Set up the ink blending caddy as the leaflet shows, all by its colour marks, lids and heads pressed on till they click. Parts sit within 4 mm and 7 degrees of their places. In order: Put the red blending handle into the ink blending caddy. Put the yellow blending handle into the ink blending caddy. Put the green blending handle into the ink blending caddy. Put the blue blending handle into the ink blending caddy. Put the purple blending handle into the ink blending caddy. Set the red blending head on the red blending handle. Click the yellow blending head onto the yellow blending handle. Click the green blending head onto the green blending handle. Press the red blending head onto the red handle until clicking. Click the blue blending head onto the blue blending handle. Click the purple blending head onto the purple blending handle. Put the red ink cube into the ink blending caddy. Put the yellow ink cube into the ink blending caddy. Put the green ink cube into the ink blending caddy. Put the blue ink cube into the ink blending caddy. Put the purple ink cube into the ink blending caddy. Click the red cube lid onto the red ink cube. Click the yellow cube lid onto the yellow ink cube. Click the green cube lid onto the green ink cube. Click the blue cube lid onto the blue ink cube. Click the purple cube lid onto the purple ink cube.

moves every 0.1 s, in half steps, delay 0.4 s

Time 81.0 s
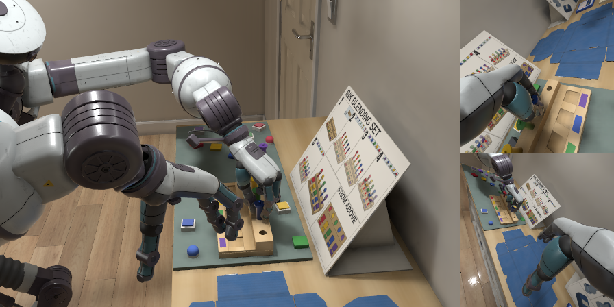C529 R479624397499600500574501567118t521486652i530630654m506630655e356601364 L511679499505600499421505561002t521459653i525428655m508444579e449629625

Lt500501500i500499500
Li500499500
Lt501505500i500495500m500500501
Lt501509500i499490500m500499504
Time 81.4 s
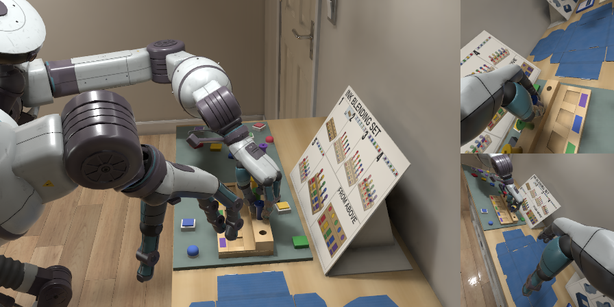C529 R479624397499600500574501567118t521486652i530630654m506630655e356601364 L511679499505600499421505561004t521460653i524426655m508444579e449629625

L500500500t500511500i498488500m500501508
Lt500508500i498490500m500504507
Lt500504500i499495500m500501507
Lm500500506
hold
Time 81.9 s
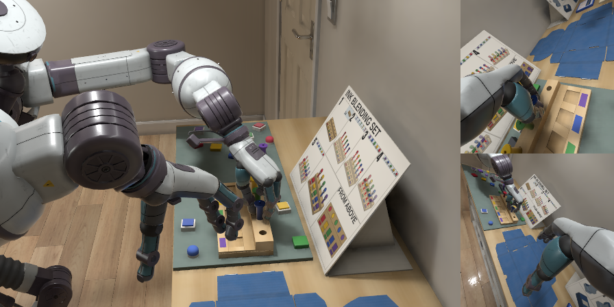C529 R479624397499600500574501567118t521486652i530630654m506630655e356601364 L511679499505600499421505561012t521465653i524421655m508444580e449629625

hold
L500494500m500500501
L500482500
L500464500
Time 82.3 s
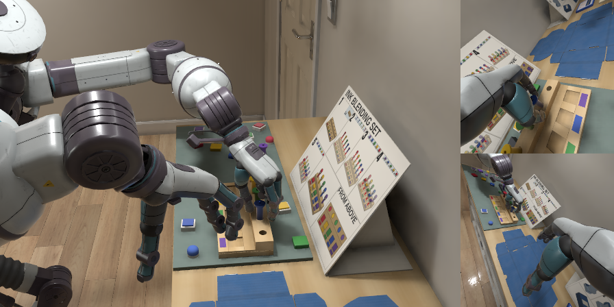C529 R479624397499600500574501567118t521486652i530630654m506630655e356601364 L511679499505600499421505561023t521473653i522411655m509446590e449629625

L500446500
L501438510e495464507
L502440530e490466522
L505450559e480476545
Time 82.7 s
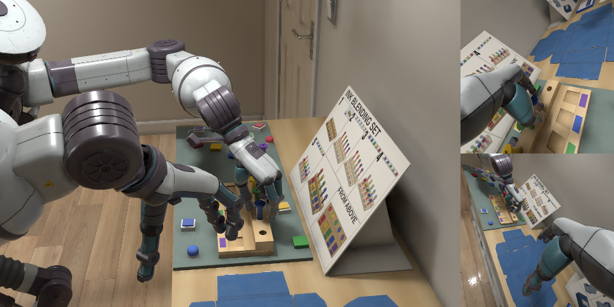C529 R479624397499600500574501567118t521486652i530630654m506630655e356601364 L511678499505600499421505561024t521473653i522411655m509446592e449628625

L508468587e470488567
L509482607e462498582
L510494614e457508586
L510502614500500503500e456512581
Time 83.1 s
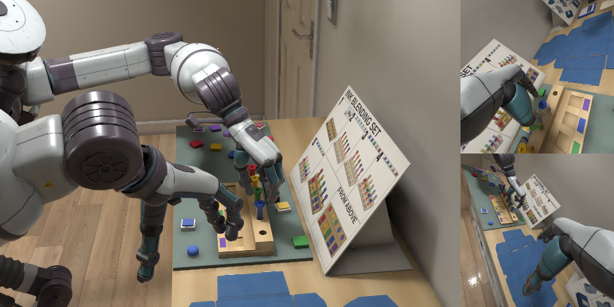C529 R479624397499600500574501567118t521486652i530630654m506630655e356601364 L511666501505600499421505561024t521473653i522411655m509446592e448622626

L511498613e455508574
L511498613e454510570
L510500612e453508565
L510504614501498504500e450510565
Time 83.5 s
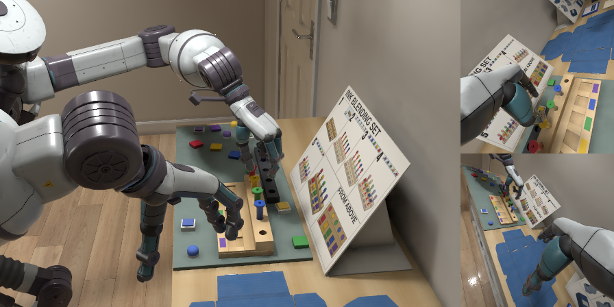C529 R479624397499600500574500567118t521486652i530630654m506630655e356601364 L512662520505600499421505561024t521473653i522411655m509446592e441622641

L510506614e452508558
L510510612
L509518607
L509524594501500502500
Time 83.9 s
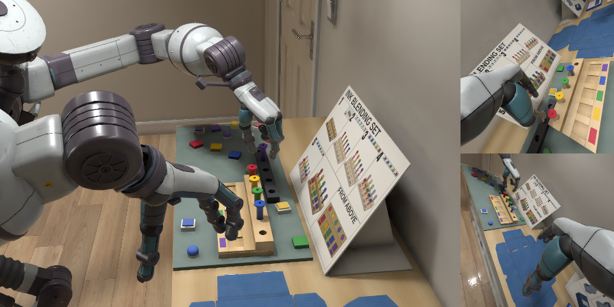C529 R479624397499600500574500567118t521486652i530630654m506630655e356601364 L514662543504600498421505561024t521473653i522411655m509446592e431624656

L508530572e467518533
L506530545e478510521
L502528524
L501520510
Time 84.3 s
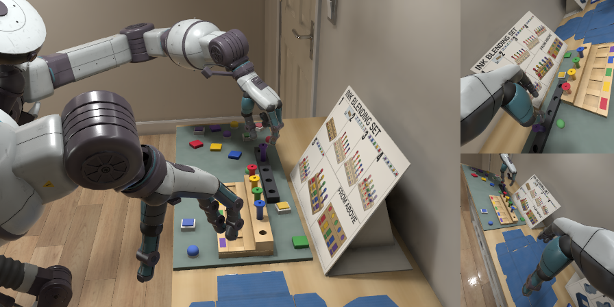C529 R479624397499600500574500567118t521486652i530630654m506630655e356601364 L516664565503600499421503561024t521473653i522411655m509446592e421627668

L500516503
L501510502
hold
hold
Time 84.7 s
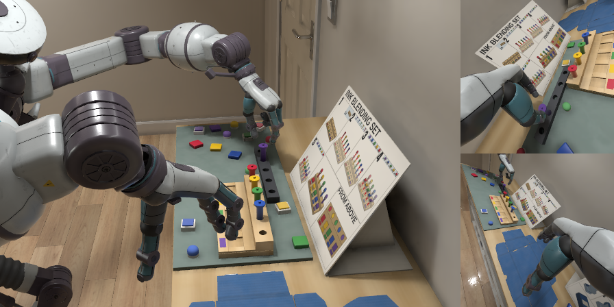C529 R479624397499600500574501567118t521486652i530630654m506630655e356601364 L517669576502600499421502561024t521473653i522411655m509446592e416630673

hold
L499510498
L499522498
L500536500
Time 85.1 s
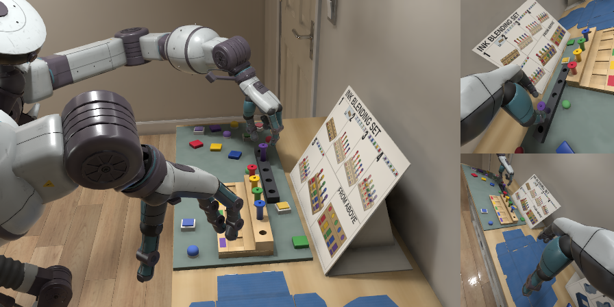C529 R479624397499600500574501567118t521486652i530630654m506630655e356601364 L517672577502600499421502561024t521473653i522411655m509446592e416631673

L501538502t500499500i500503500
L500536500t500495500i500506500
L498528501t500492500i500506500
L500518500t500496500i501506500
L500512500t500497500i501505500
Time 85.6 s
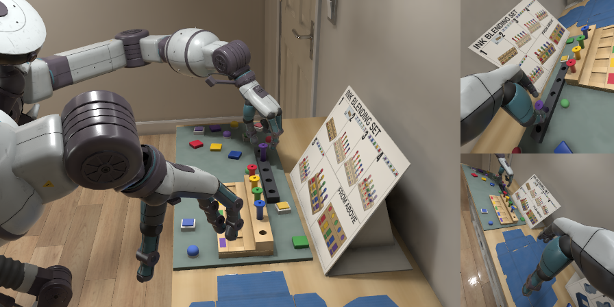C529 R479624397499600500574501567118t521486652i530630654m506630655e356601364 L517675576502600499421502561024t521473653i522411655m509446592e415633673

Lt500497500
hold
Lt500499500i500502499
Lt500496499i500507498m500500499
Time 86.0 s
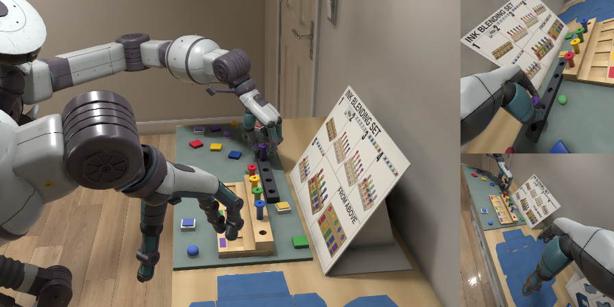C529 R479624397499600500574501567118t521486652i530630654m506630655e356601364 L517681577502600499421502561014t521467653i523418655m509446592e415636673

Lt500498500i500503500m500500501
Lt500497501i500502501m500500501
Lt500497501i500502501
Lt500496500i501505500
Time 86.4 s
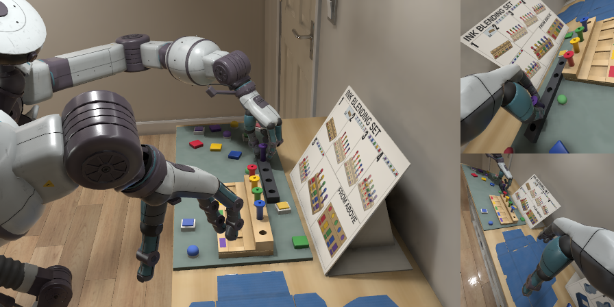C529 R479624397499600500574501567118t521486652i530630654m506630655e356601364 L517682576502600499421502561009t522464653i524422655m509446592e415637673

Lt500494500i501506500
Lt500496499i501503499m500500499
Lt501492497i501507497m500500497
Lt501488496i502511496m500501496
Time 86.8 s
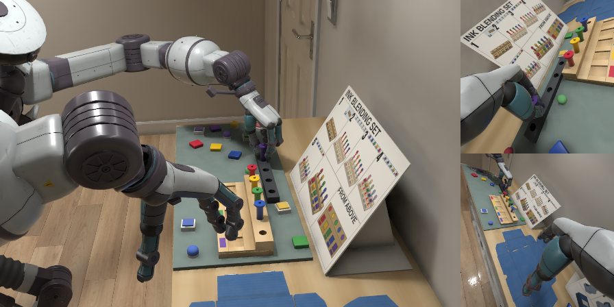C529 R479624397499600500574501567118t521486652i530630654m506630655e356601364 L517682576502600499421502561004t522461654i524426655m509446593e415637673

Lt501488496i502512496m500500496
L500494500m500500496
L500486500m500500496e500486500
L500468500m500500496
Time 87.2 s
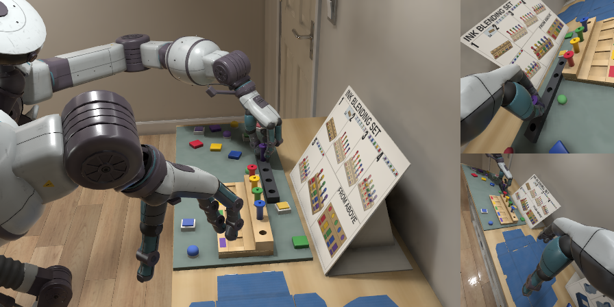C529 R479624397499600500574501567118t521486652i530630654m506630655e356601364 L517682576502600499421502561002t522459653i524428655m509446591e415637673

L500450497m500500496
L499432480
L497424453m500500496e526460475
L495426423e539456462
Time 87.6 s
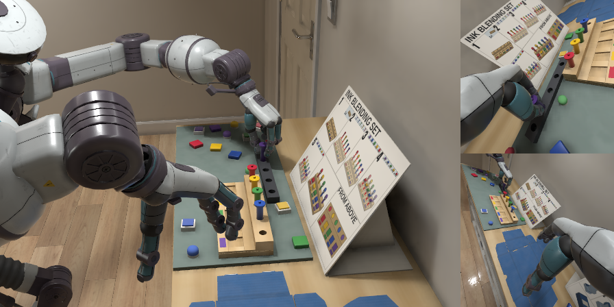C529 R479624397499600500574501567118t521486652i530630654m506630655e356601364 L517680576502600499421502561001t521458653i525428655m509446586e415636673

L493438401501502502500e550458448
L493454389t502489497m500498498e555464438
L493462386e556468433
L492474384e553474432
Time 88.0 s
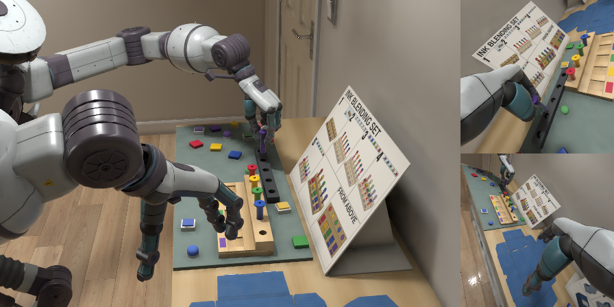C529 R479624398499600500574501567118t521486652i530630654m506630655e356601364 L517667571502600499421502561001t521458653i525428655m509446581e417630671

L492482381e553478427
L494488380e552480422
L492492379e550484419
L492496379e547488416
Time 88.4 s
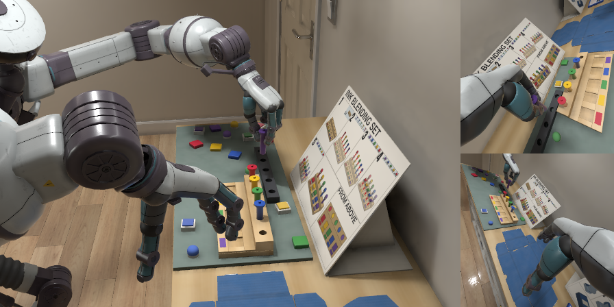C529 R479624397499600500574501567118t521486652i530630654m506630655e356601364 L516658549501600500421501561002t522458653i525428655m509444579e428622660

L491498380500500497500e543484414
L492500381e541488411
L492500381e538486405
L492510381e534492406
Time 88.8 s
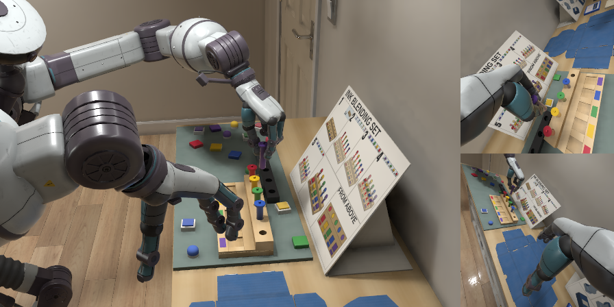C529 R479624397499600500574501567118t521486652i530630654m506630655e356601364 L514656525501600500421501561002t522458653i525428655m509444579e438618644

L493524386e529500410
L495540407
L497554440
L499554474
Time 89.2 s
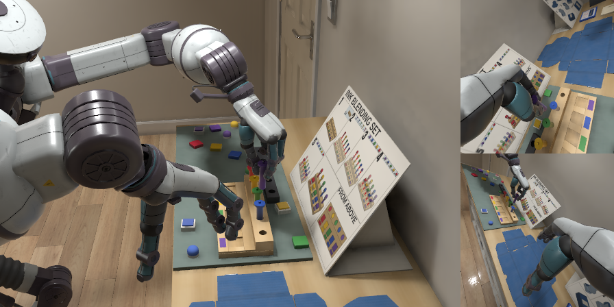C529 R479624397499600500574501567118t521486652i530630654m506630655e356601364 L513656501502600500421501561002t522458653i525428655m509444579e447615626

L499544493
L500528500
L498520501t503489497
L500512500
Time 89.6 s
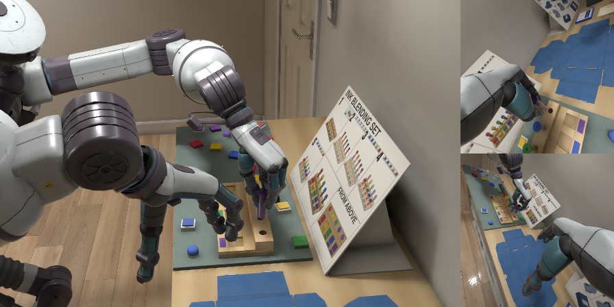C529 R479624397499600500574501567118t521486652i530630654m506630655e356601364 L512664485502600500421501561002t522458653i525428655m509444579e452617610

hold
hold
hold
L498508501500500497500
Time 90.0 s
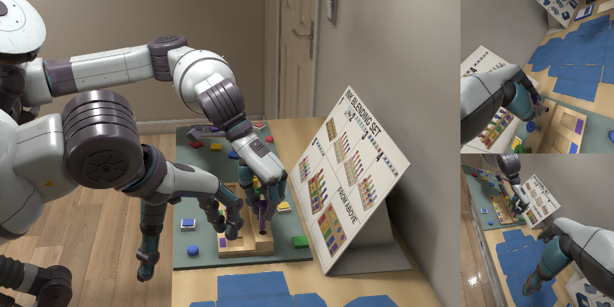C529 R479624397499600500574501567118t521486652i530630654m506630655e356601364 L511670484502600500421502561002t522459653i525428655m509444579e452622610

L498520501501500494500e498502510
L498530501
L500530500
L500528500
L500524500
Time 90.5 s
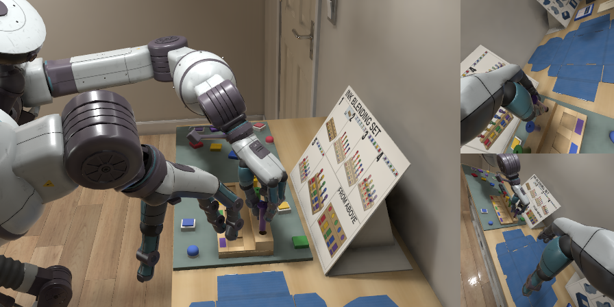C529 R479624397499600500574501567118t521486652i530630654m506630655e356601364 L511670484503600500421503561002t522459653i525428655m509444579e452622610

L500518500
L500512500
hold
hold
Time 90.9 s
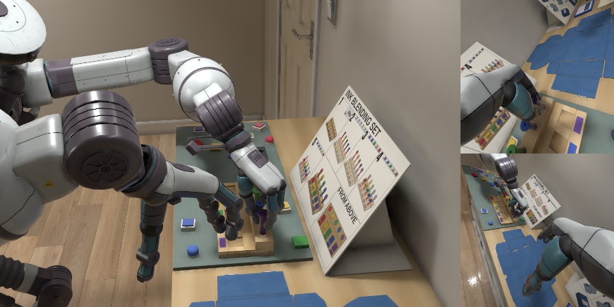C529 R479624397499600500574501567118t521486652i530630654m506630655e356601364 L512676484505600500421504561002t522459653i525428655m509444579e452624611

L500502500t502492498i501509497
Lt500497499i500503499
Lt500501500i500499500
hold
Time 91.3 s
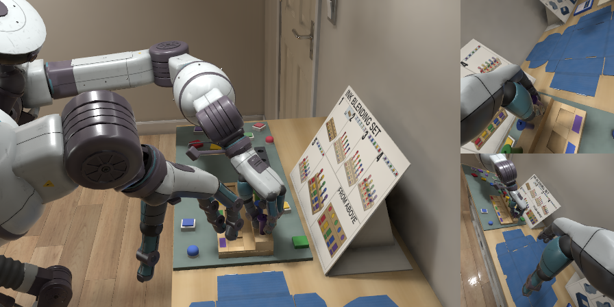C529 R479624397499600500574501567118t521486652i530630654m506630655e356601364 L511679484505600500421504561002t522459653i525428655m509444579e453626611

Li500499500
Lt500501500i500499500
Lt500503500i500497500
Lt500508500i499492500m500502503
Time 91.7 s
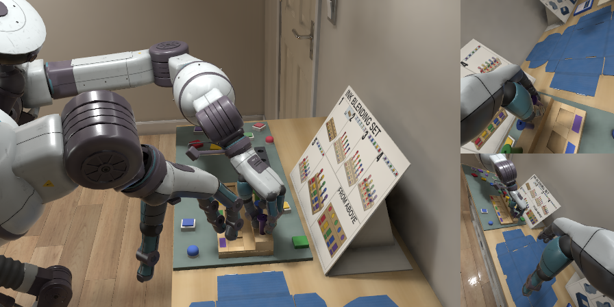C529 R479624397499600500574501567118t521486652i530630654m506630655e356601364 L511679484505600500421504561004t522460653i525427655m509444579e453626611

Lt500510500i498489500m500501504
Lt500510500i498489500m500500507
Lt499506500m500500508
Lt499502500m500500508
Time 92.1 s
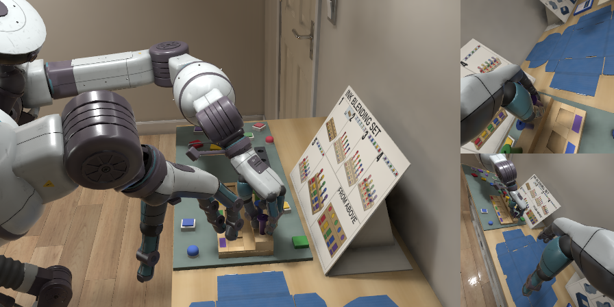C529 R479624397499600500574501567118t521486652i530630654m506630655e356601364 L511679484505600500421504561008t522462653i525424655m509444579e453626611

Lm500500503
Lm500500503
L500498500
L500486500m500500502
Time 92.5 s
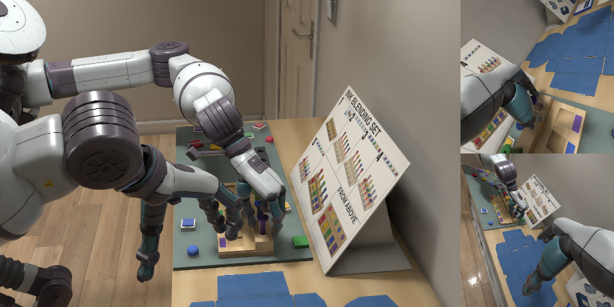C529 R479624397499600500574501567118t521486652i530630654m506630655e356601364 L511679484505600500421504561023t522473653i523412655m509445588e453626611

L500472500m500500502
L500452500e497466500
L499440506t500498500i500503500
L501434526
L505444553t500495499i500507499m500500498
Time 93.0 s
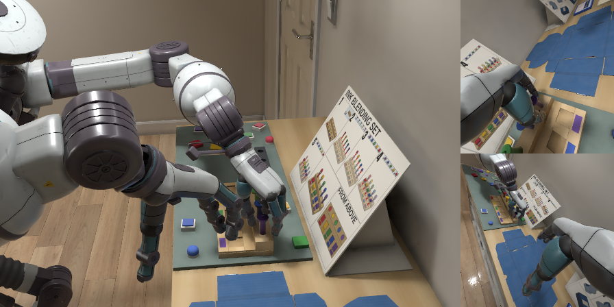C529 R479624397499600500574501567118t521486652i530630654m506630655e356601364 L511678484505600500421504561024t521473653i522411655m509446592e453626611

L511462585500502500500t500498500i500501500m499500500
L512480608498504501500e471500590
L512494618498506501500m500500501e464504598
L512498620500506503500e460506596
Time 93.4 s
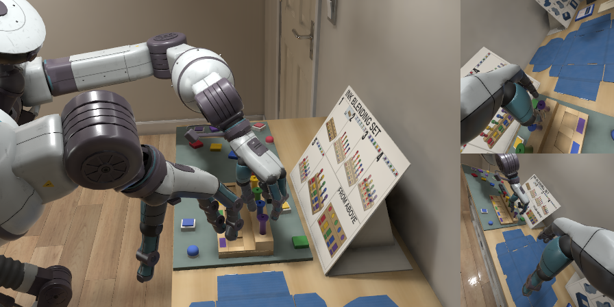C529 R479624397499600500574501567118t521486652i530630654m506630655e356601364 L511667486505600500421504561021t521471653i523413655m509446593e452620612

L512500618501506502500
L514500619501506502500
L512500618500506503500e454518583
L514500619500506503500e452514579
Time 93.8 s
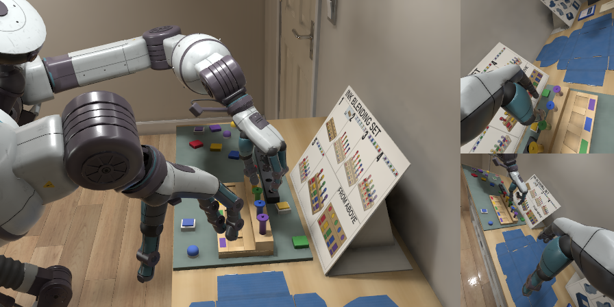C529 R479624397499600500574500567118t521486652i530630654m506630655e356601364 L514662505505600499423505563018t521469653i523415655m508446593e446619629

L514498619500506503500e453512571
L512500618501506502500e453514565
L512500618501506502500e454512560
L511506619e452518558
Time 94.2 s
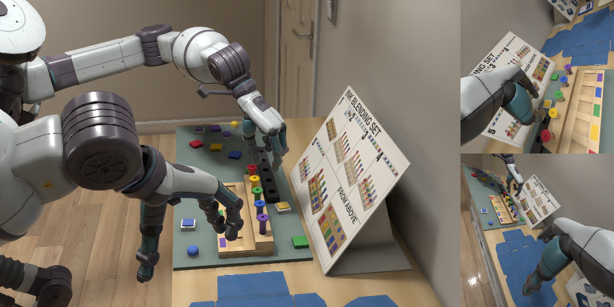C529 R479624397499600500574500567118t521486652i530630654m506630655e356601364 L516662529505600499425504566019t521470653i523415655m509446593e438622646

L514504619500504503500e454516551
L512508618500506503500e455518548
L512512618500506503500e456518544
L512520618501506502500e457522542
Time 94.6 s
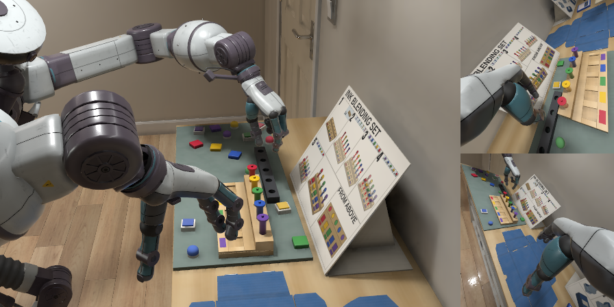C529 R479624397499600500574500567118t521486652i530630654m506630655e356601364 L518662553504600499428503570019t521470653i523415655m509446593e428625660

L514522616500506500500e460522536
L511530613501506502500e462522532
L511542610500504503500e468526527
L512546602501504502500e470526523
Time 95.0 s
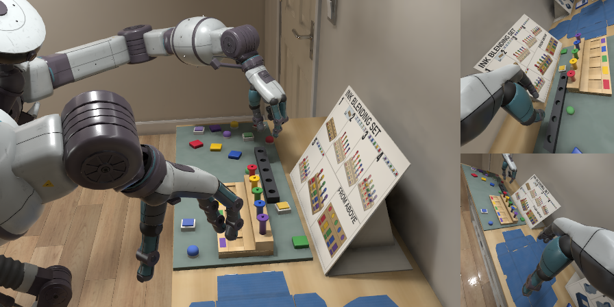C529 R479624397499600500574500567118t521486652i530630654m506630655e356601364 L521664576503600499431503572019t521470653i523415655m509446593e418629670

L510552583e476530518
L506548557500502500500e482522513
L503546531
L502532514
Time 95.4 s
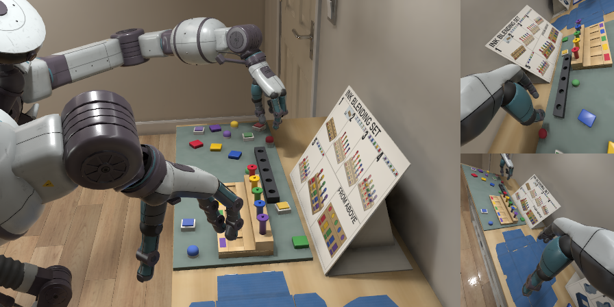C529 R479624397499600500574500567118t521486652i530630654m506630655e356601364 L523669599502600498434502575019t521470653i523415655m509446593e411633677

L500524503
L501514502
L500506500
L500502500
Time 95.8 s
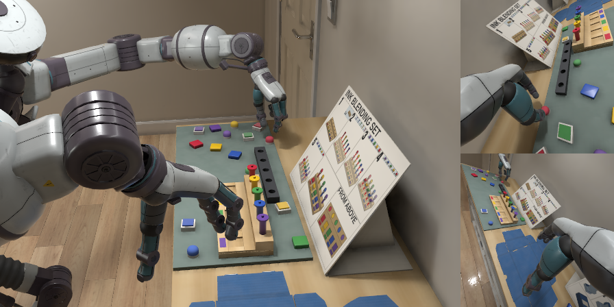C529 R479624397499600500574501567118t521486652i530630654m506630655e356601364 L524679612502600498435503576019t521470653i523415655m509446593e407638680

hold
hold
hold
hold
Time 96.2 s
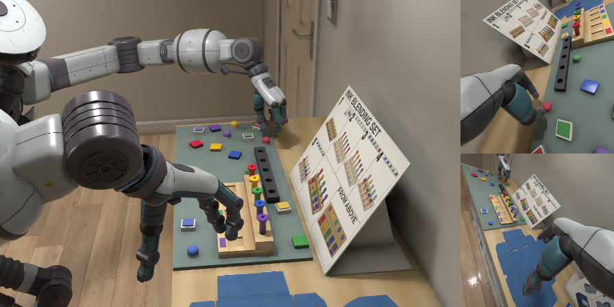C529 R479624397499600500574501567118t521486652i530630654m506630655e356601364 L525682613501600498435502576019t521470653i523415655m509446593e407640680

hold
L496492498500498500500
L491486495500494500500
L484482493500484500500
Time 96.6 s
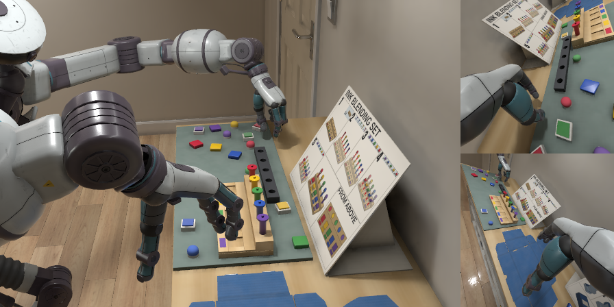C529 R479624397499600500574501567118t521486652i530630654m506630655e356601364 L524683613501600498435502576019t521470653i523415655m509446593e407640680

L479486491500476500500
L474490488500468500500
L470494486500464500500
L468496487502462499500e470478520
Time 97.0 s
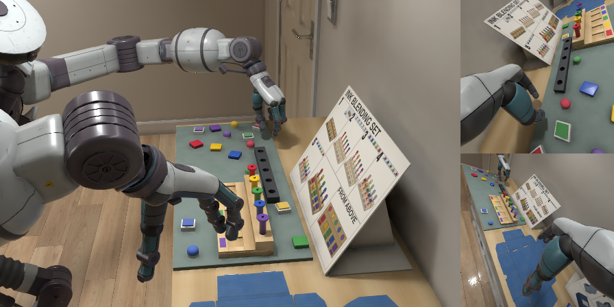C529 R479624397499600500574501567118t521486652i530630654m506630655e356601364 L523681612501600498433502574019t521470653i523415655m509446593e406639680

L469498484502460499500e473478517
L469500484500460500500e477484514
L472504485500462500500e486492509
L475506489500470500500e490494506
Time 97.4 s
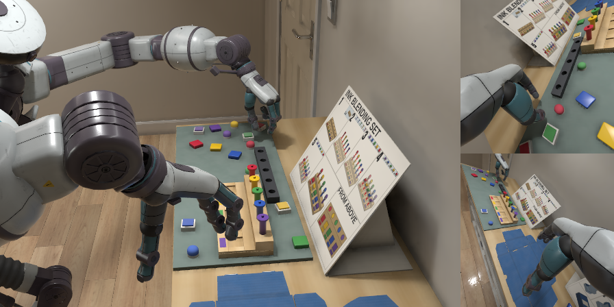C529 R479624397499600500574501567118t521486652i530630654m506630655e356601364 L518679610502600499418502557019t521470653i523415655m509446593e401637684

L479510491500476500500
L485510492500484500500
L488516495
L495514497501496502500
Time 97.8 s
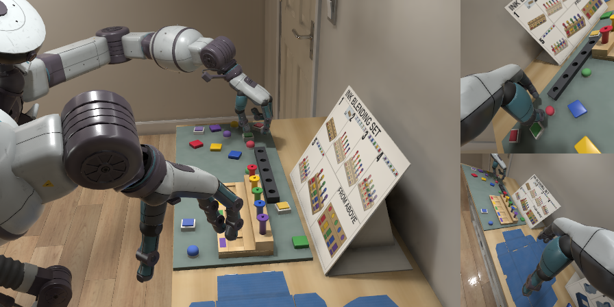C529 R479624397499600500574501567118t521486652i530630654m506630655e356601364 L512679607503600500406502533019t521470653i523415655m509446593e397633687

L499512498
L500506497500500500500
L500504500
hold
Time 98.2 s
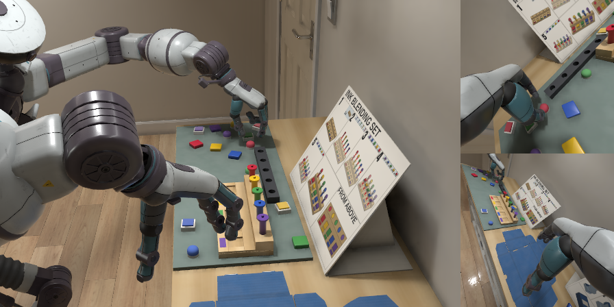C529 R479624397499600500574501567118t521486652i530630654m506630655e356601364 L509682606503600500403503524019t521470653i523415655m509446593e395634687

hold
hold
L500512500
L499524498
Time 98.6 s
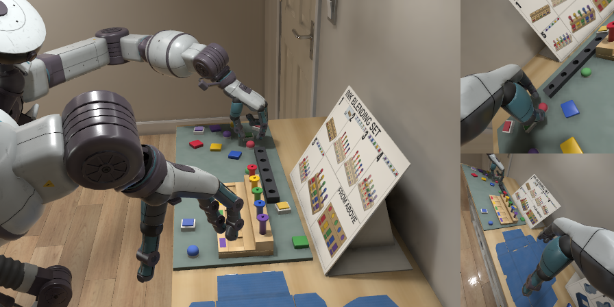C529 R479624397499600500574501567118t521486652i530630654m506630655e356601364 L509683606502600500403502523019t521470653i523415655m509446593e395634687

L499530498
L500528500
L500522500
L500514500
L500506500
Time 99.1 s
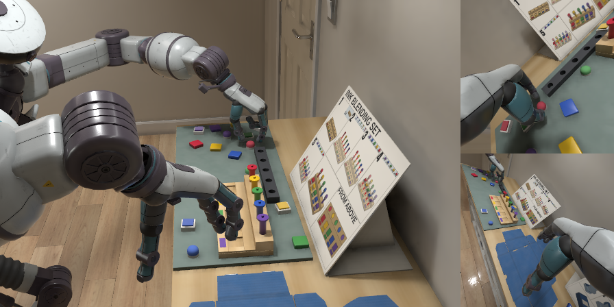C529 R479624397499600500574501567118t521486652i530630654m506630655e356601364 L509686605502600500403502524019t521470653i523415655m509446593e395635687

hold
Lt500499500i500503500
Lt500495500i500506500
Li501506500
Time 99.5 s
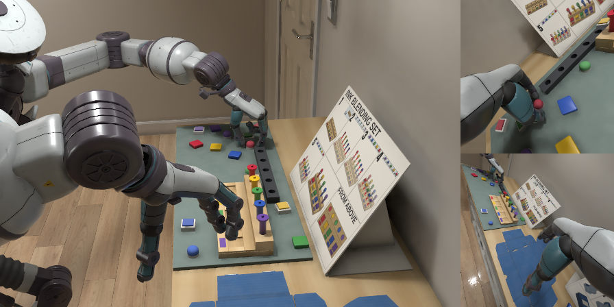C529 R479624397499600500574501567118t521486652i530630654m506630655e356601364 L509689605502600500403502524019t521469653i523415655m509446593e395638687

Lt500495500i501506500
Lt500495500i501506500
Lt500495500i500506500
L501502502t500497499i500503499
L501494502t501493498i501506498m500500498
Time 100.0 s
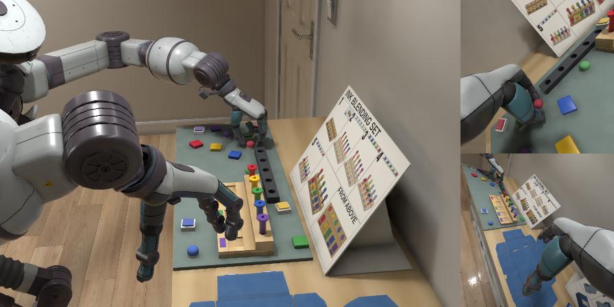C529 R479624397499600500574501567118t521486652i530630654m506630655e356601364 L509689605502600500403502524014t521467653i523420655m509446593e395638687

L500482500t501488497i502510497m500501496e498486501
L501464494t501487497i502512496e504478499
L500446487t501487497i502513496m500500496e506474498
L500430469m500500496e519472489
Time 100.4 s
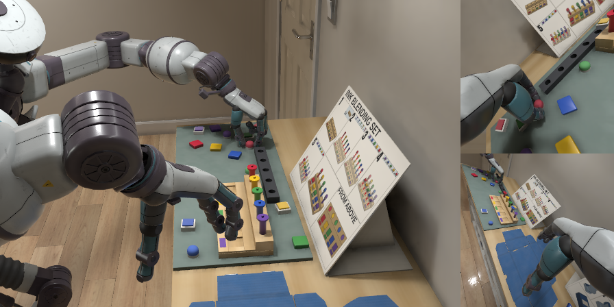C529 R479624397499600500574501567118t521486652i530630654m506630655e356601364 L509689605502600500403502524011t521466654i523423655m509446593e395638687

L500416450m500500496e531464481
L498422429m500500496e543466474
L499430415e554462462
L500440403t502487497m500500496
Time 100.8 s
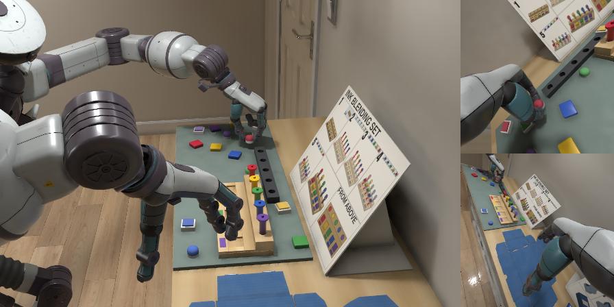C529 R479624397499600500574501567118t521486652i530630654m506630655e356601364 L509682604503600500403502524009t521465653i524424655m509446588e396634687

L501452398
L498468395m500499497e566476445
L500476391e563476445
L498486389e565482438
